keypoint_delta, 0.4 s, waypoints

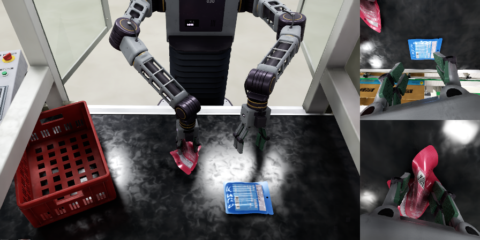R 26 1080 832, 1 100 0, 99 -1 16, 55. L 236 879 683, -6 93 -35, 96 14 22, 72. Camera 1879, 0 74 67, 100 0 0

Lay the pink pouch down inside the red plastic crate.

R499485500519501504482501498 L500500500
